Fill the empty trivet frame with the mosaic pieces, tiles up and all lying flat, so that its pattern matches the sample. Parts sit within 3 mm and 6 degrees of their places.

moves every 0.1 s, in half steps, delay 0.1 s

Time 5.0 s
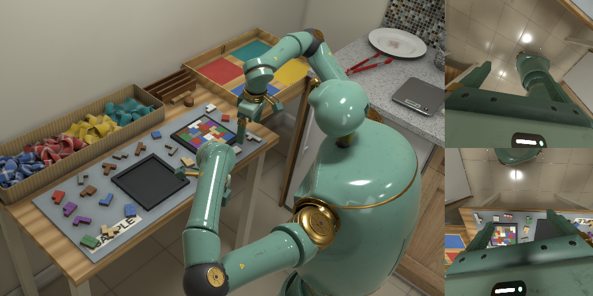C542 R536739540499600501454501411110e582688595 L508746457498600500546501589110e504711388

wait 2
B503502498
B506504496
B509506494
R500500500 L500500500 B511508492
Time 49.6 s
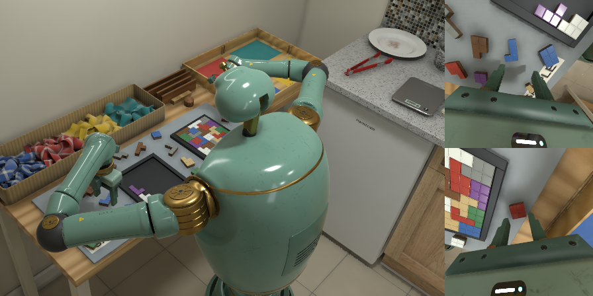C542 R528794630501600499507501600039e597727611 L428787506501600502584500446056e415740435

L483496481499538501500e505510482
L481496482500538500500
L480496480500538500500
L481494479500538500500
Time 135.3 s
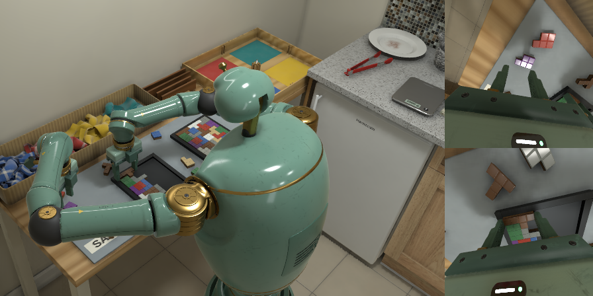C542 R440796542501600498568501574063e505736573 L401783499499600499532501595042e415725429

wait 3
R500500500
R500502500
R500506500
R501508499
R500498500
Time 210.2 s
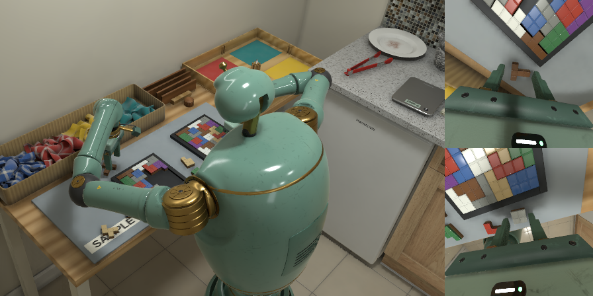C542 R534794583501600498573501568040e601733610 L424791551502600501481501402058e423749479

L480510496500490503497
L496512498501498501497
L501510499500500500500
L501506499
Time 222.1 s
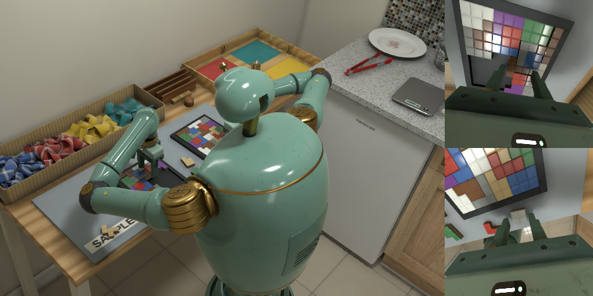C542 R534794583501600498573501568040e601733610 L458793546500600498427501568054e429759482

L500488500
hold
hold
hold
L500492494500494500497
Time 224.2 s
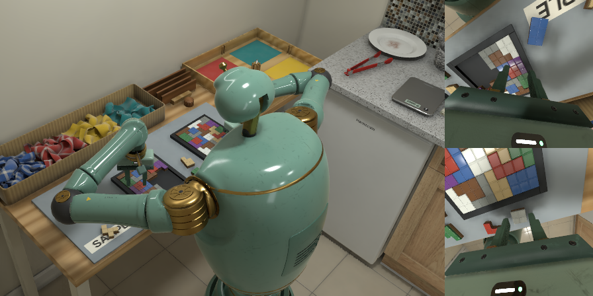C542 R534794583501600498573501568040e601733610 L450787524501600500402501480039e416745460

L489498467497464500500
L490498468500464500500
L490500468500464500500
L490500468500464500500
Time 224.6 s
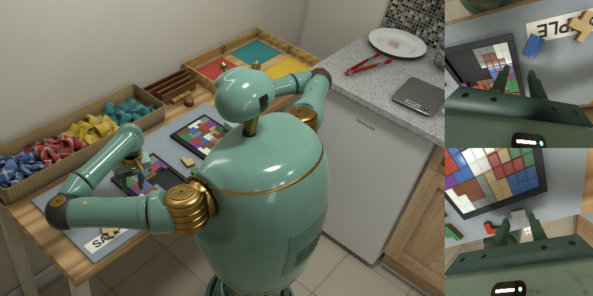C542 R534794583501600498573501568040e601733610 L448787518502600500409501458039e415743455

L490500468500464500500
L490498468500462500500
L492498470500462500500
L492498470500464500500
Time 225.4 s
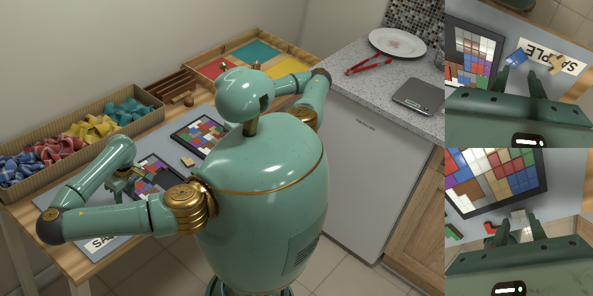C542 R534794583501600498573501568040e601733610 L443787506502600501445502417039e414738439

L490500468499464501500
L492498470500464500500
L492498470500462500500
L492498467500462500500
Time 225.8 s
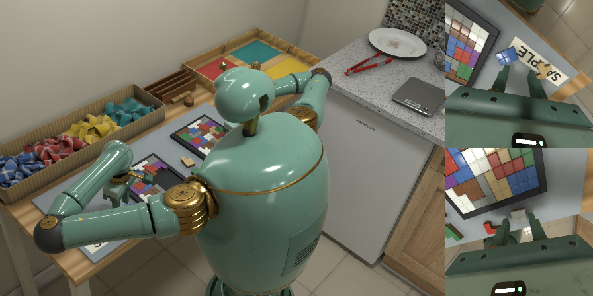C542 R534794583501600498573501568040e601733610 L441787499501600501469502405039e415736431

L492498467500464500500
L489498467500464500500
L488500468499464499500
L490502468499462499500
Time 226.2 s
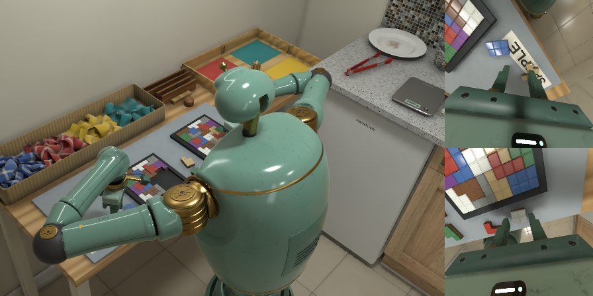C542 R534794583501600498573501568040e601733610 L438787491501600502499502400039e418733421

L493504468500462500500
L493508471500466500500
L493512474500470500500
L494516481500478500500
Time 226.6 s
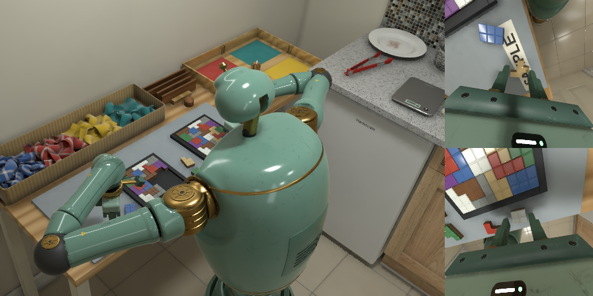C542 R534794583501600498573501568040e601733610 L437788486501600502521502402039e421733415

L495518486499484501500
L498518491
L499516496500496500500
L501510499
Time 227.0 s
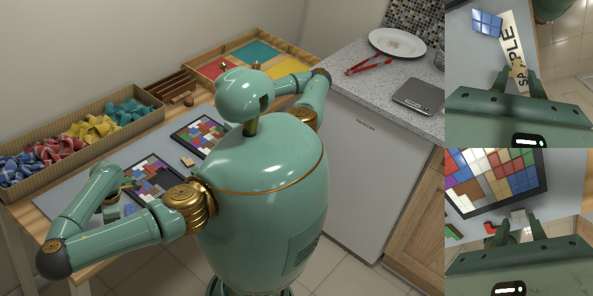C542 R534794583501600498573501568040e601733610 L436792483501600502531501405039e422733412

L500506500
hold
hold
hold
L501506499
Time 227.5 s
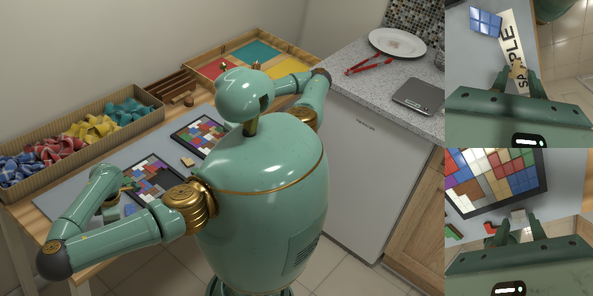C542 R534794583501600498573501568040e601733610 L436793483501600502532501405039e422734412

L503512500
L503514500
L501514499
L501512499
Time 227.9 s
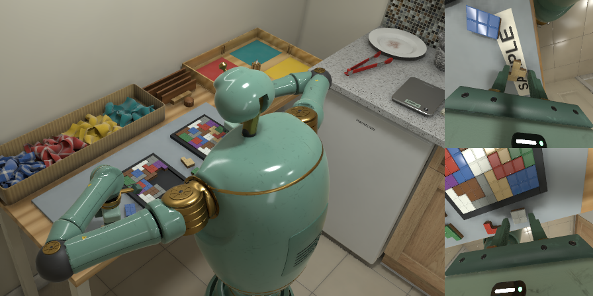C542 R534794583501600498573501568040e601733610 L436796483501600502531501405039e422735412

L500508500
L500504500
hold
hold
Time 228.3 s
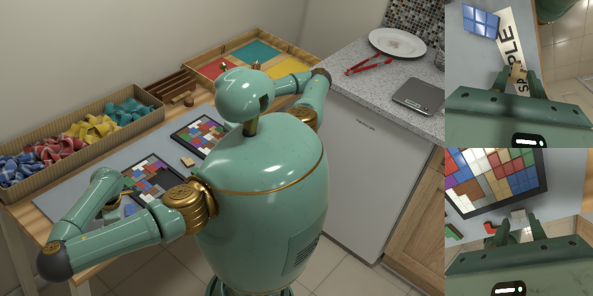C542 R534794583501600498573501568040e601733610 L436797483501600502532501405039e422735412

hold
L501498499500502500497
L501498499500502500497
L500500500500500500500
L500500500500500500497
hold
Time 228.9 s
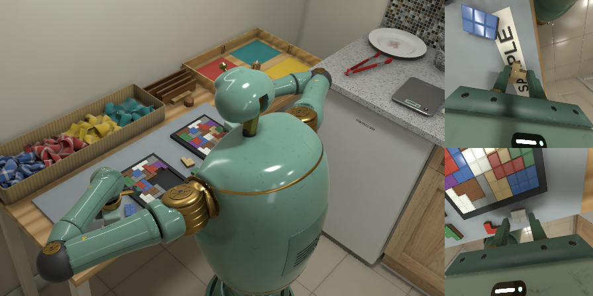C542 R534794583501600498573501568040e601733610 L436797483501600502531501405033e422735412

L500498500500500500497
hold
L500500500500500500497
hold
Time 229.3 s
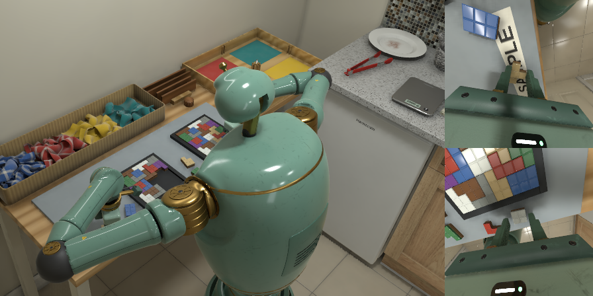C542 R534794583501600498573501568040e601733610 L436797483501600502531501405031e422735412

L501500499500500500497
L501498499500500500497
L501498499500500500497
L500500500500500500497
L500500500500500500497
L500500500500500500497
L501496499501500501497
L501488499501500501497
L501480499500500500497
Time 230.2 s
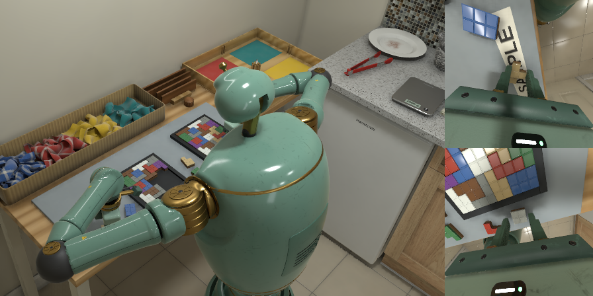C542 R534794583501600498573501568040e601733610 L436797483501600502531502405031e422735412

L501474501
L504472507500502500500
L509474516500508500500
L517476531500516500500
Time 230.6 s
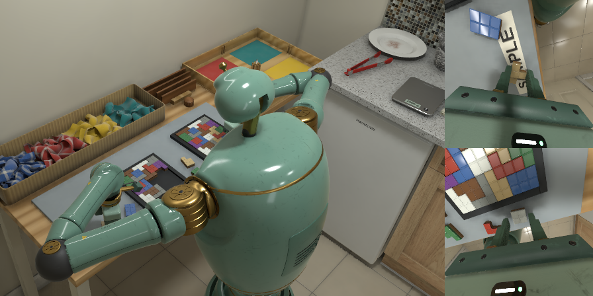C542 R534794583501600498573501568040e601733610 L437792483501600502530502405031e422734413

L522480545500522500497
L528484555500528500497
L533488561500532500497
L535492566500534500497
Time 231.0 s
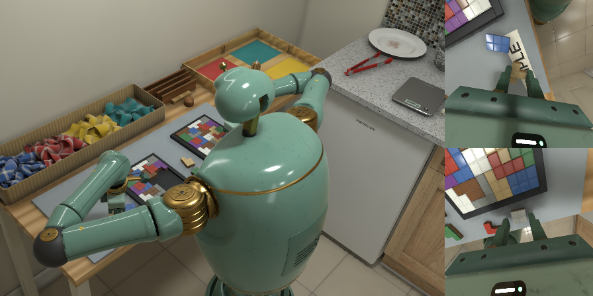C542 R534794583501600498573501568040e601733610 L441788492501600502516501401031e417735424

L535498568500534500497
L535500568500534500497
L536500570500536500497
L536500570501536499500
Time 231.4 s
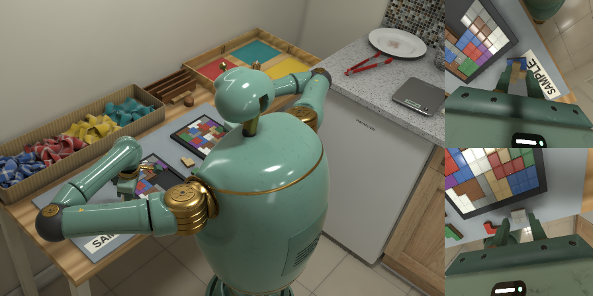C542 R534794583501600498573501568040e601733610 L448788507501600501491501400031e414737443

L535498568501534499500
L536498567503534500500
L539498567503534500500
L539500567500534500500
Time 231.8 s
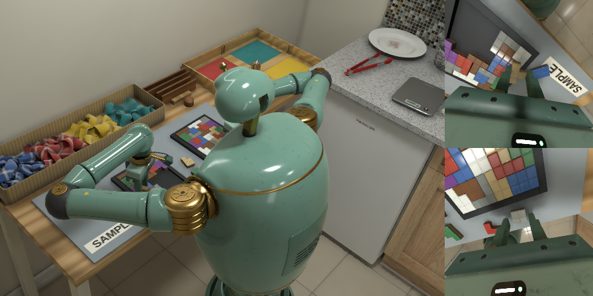C542 R534794583501600498573501568040e601733610 L456787521502600500466501406031e415738462

L535500566500534500500e526518574
L532502563503534500500
L529506557503532500500
L527508548503526500500
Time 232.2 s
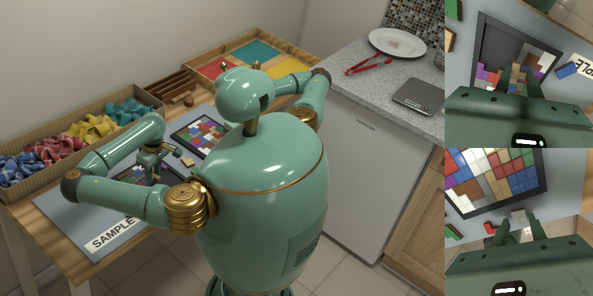C542 R534794583501600498573501568040e601733610 L463788535502600500444501417031e420741477

L521510538501518499500
L511510525501510499500
L504510510
L501510501501502501500
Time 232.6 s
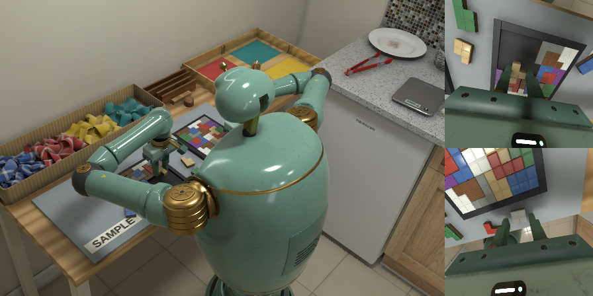C542 R534794583501600498573501568040e601733610 L468790544502600500432501426031e425744485

L500508497
L500504497
hold
hold
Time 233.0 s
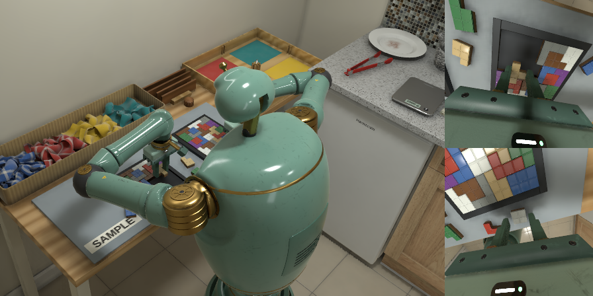C542 R534794583501600498573501568040e601733610 L468792544502600500432501427031e425746485

hold
L501502499
L501504499
L501508499
L500510500
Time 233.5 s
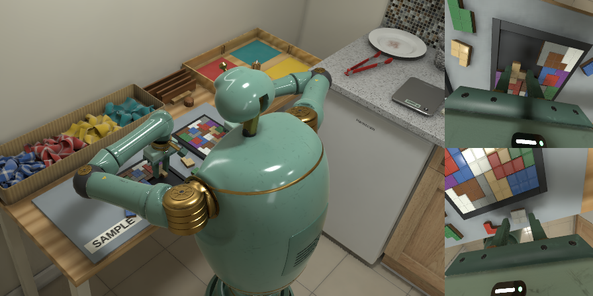C542 R534794583501600498573501568040e601733610 L468793544502600500432501427031e425746485

L500512500
L500512500
L500510500
L500508500
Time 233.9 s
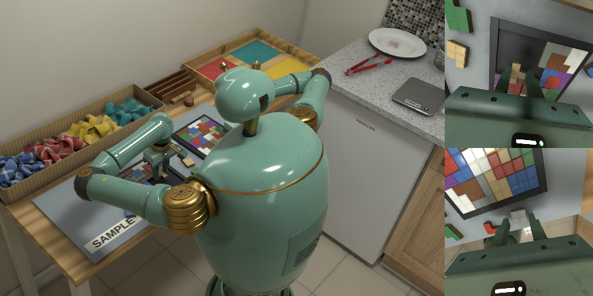C542 R534794583501600498573501568040e601733610 L468795544502600500432501427031e426748485

L499504501
L500502503
L500500503
hold
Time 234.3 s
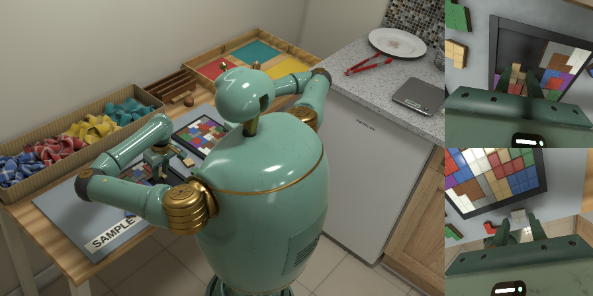C542 R534794583501600498573501568040e601733610 L468796545502600500432501427031e426749485

hold
hold
hold
hold
L500500500500500500515
L501498499500500500507
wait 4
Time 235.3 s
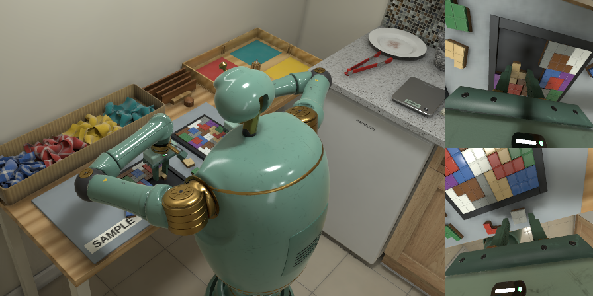C542 R534794583501600498573501568040e601733610 L468796545502600500432501427038e426749485

L500500500
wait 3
L501496499
L501494499
L499490499
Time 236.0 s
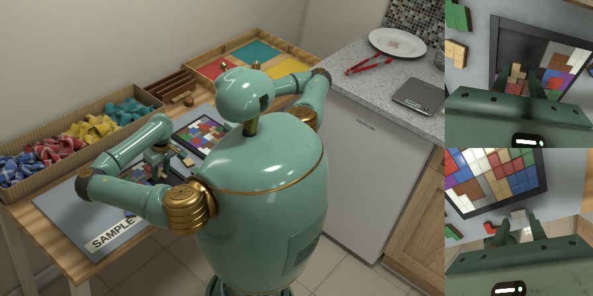C542 R534794583501600498573501568040e601733610 L468796545502600500432501427038e426749485

L499486499
L499484499
L500486500
L500490500
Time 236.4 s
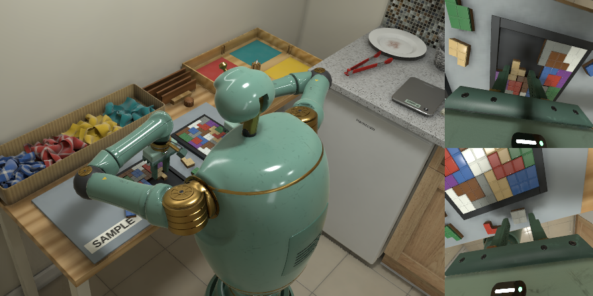C542 R534794583501600498573501568040e601733610 L467793544502600500432501427038e426747485

hold
hold
hold
L491496490500502500503
L481494476500506500500
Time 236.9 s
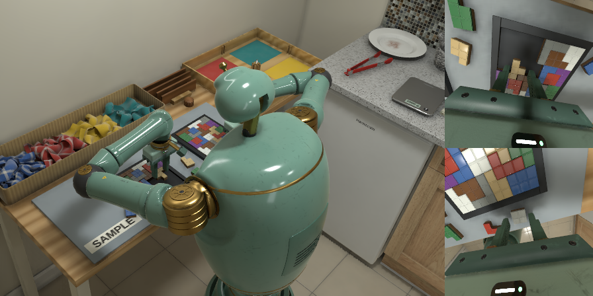C542 R534794583501600498573501568040e601733610 L467792545502600500432501427038e425746485

L470494460500510500500
L462494448500514500500e475508442
L452492438500516500500e473508428
L447492432500518500500
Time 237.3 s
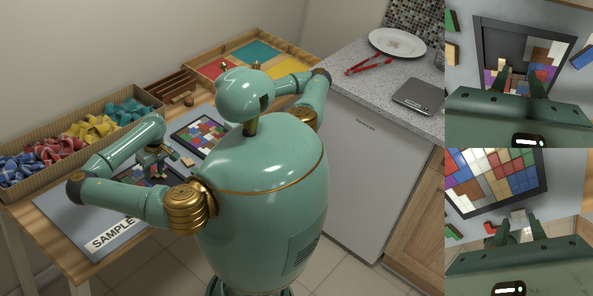C542 R534794583501600498573501568040e601734610 L460791536502600501426502433041e420747473

L447490429499518501500
L447490429497518500500
L446490430499518499500
L443492427499518499500
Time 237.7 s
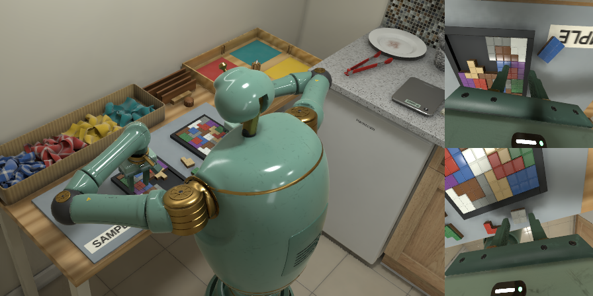C542 R534794583501600498573501568040e601733610 L449789522502600500418502443041e416746454

L443490427499518501500
L443490430499518501500
L444490432499518501500
L444492432500518500500
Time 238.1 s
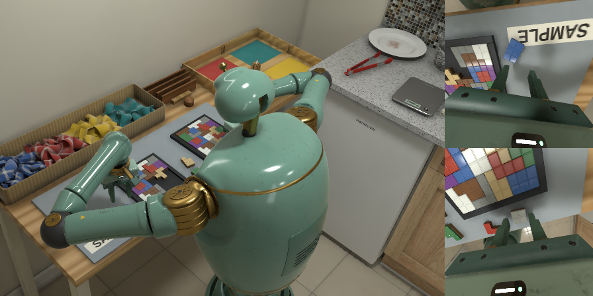C542 R534794583501600498573501568040e601733610 L439787509502600500412501453041e416744439

L444492432500518500500
L444492432499516501500
L448490436499516501500
L455490444500514500500
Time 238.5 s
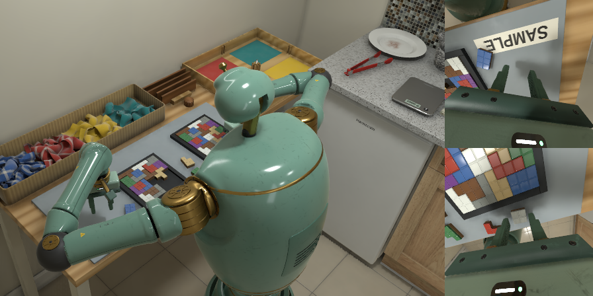C542 R534794583501600498573501568040e601734610 L426786493502600500406501466041e420740418

L464492457500512500500
L475496469499508501500
L485498484
hold
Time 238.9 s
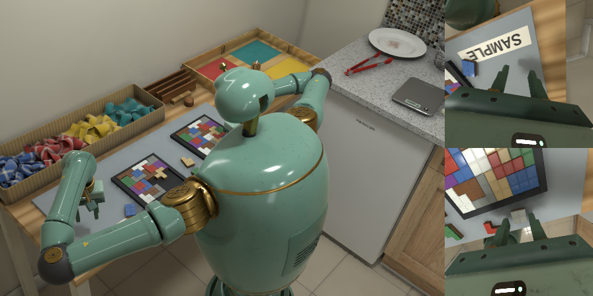C542 R534794583501600498573501568040e601734610 L419784485502600500404501473041e423738412

L500498500500500500500
hold
R501500499
R501506499
R503512497500498500500
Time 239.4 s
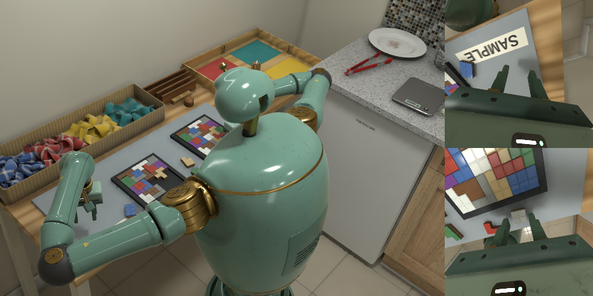C542 R534794583501600498573501568040e601734610 L419784484501600499404501473041e423737411

R501516499
R501514499
R500512500
R500508500
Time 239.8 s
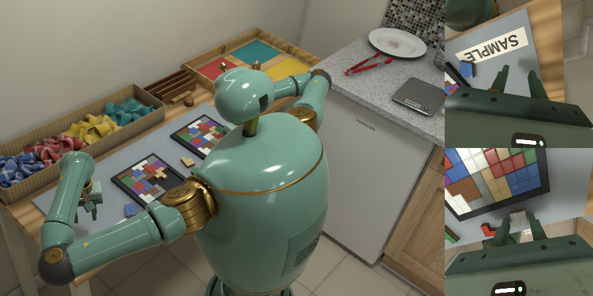C542 R534797583501600498573501569040e601735609 L419784484501600499404501473041e423737411

hold
R501500499
hold
hold
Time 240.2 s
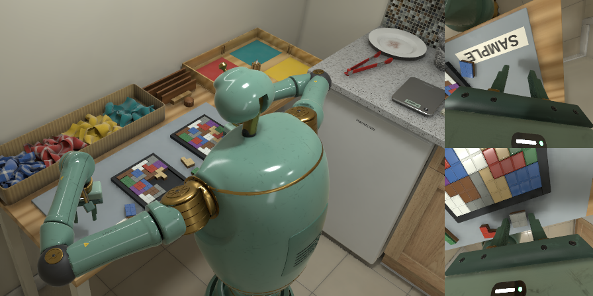C542 R534798583501600498573501569040e601735609 L419784484501600499404501473041e423737411

hold
R500500500500500500497
R501498501500500500497
R501498501500500500497
R501498499
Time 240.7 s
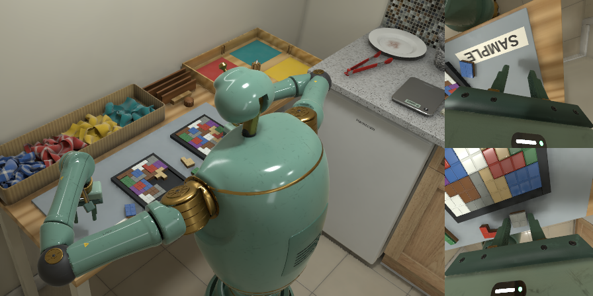C542 R534798583501600498573501569034e601735609 L419784484501600499404501473041e423737411

R501498499501500501497
hold
R500500500500500500497
hold
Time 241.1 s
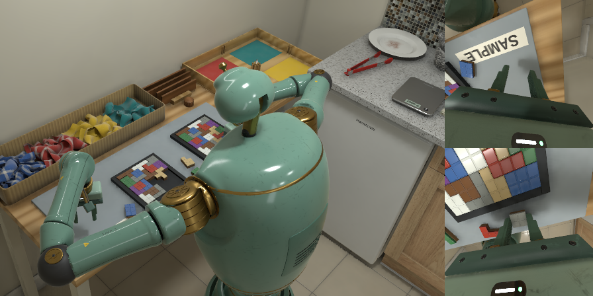C542 R534798583500600498573501569031e602735609 L419784484501600499404501473041e423737411

R500500500500500500497
R500498500500500500497
R501498499500500500497
R501500499500500500497
R500500500500500500497
R500500500500500500497
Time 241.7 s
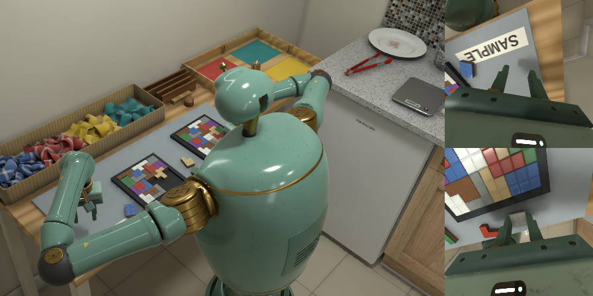C542 R534798583501600498573501569031e602735609 L419784484501600499404501473041e423737411

R500498500500500500497
R501496499500500500497
R500490500500500500497
R499480499500500500497
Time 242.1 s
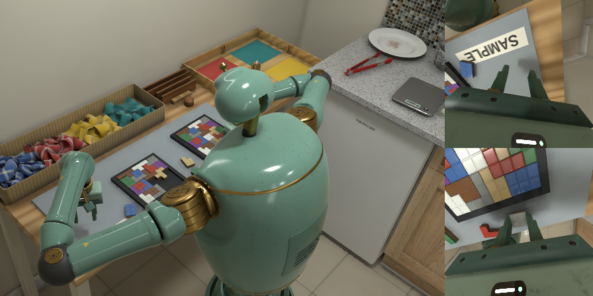C542 R534797583501600498573501569031e601735609 L419784484501600499404501473041e423737411

R500472497500500500497
R493470493500500500497
R482474486500500500497
R466478474
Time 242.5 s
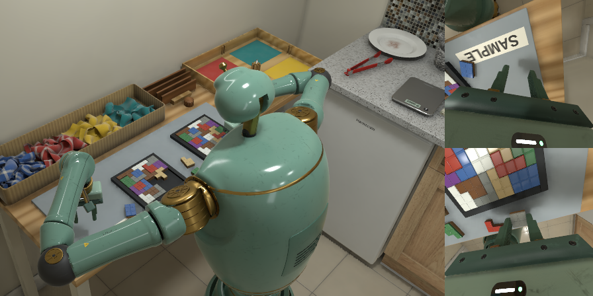C542 R533792582500600498573501569031e601733610 L419784484501600499404501473041e423737411

R450482465500498500500e421500520
R434484457
R426490451500498500500
R422494446
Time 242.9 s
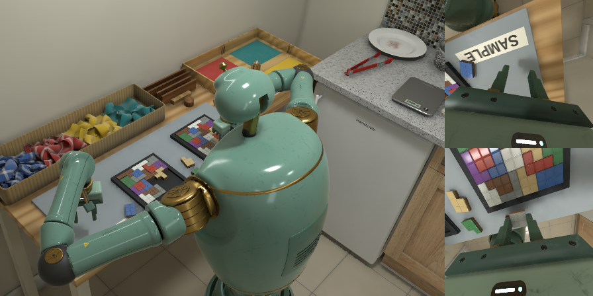C542 R522788575501600498572501569031e586734614 L419784484501600499404501473041e423737411

R419496446500496500500
R419498446
R420500443500498503500
R421500445500498503500
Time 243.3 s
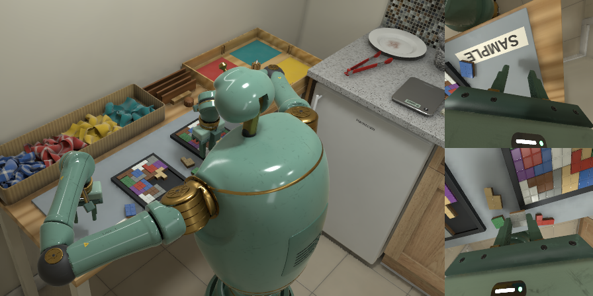C542 R505788564502600498571500571031e560736613 L419784484501600499404501473041e423737411

R421500448499496501500
R419500449
R419498449500498503500
R421498448500498503500
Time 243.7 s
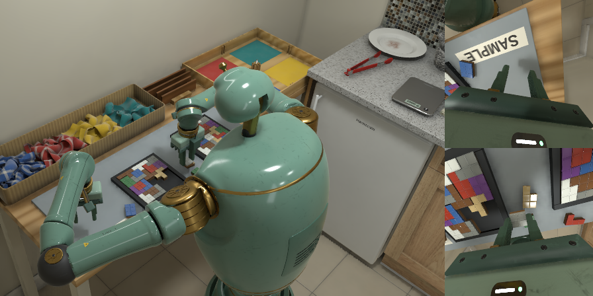C542 R488788552502600498569500572031e540737606 L419784484501600499404501473041e423737411

R422500446500496503500
R425502449
R430504455
R441508461500498503497
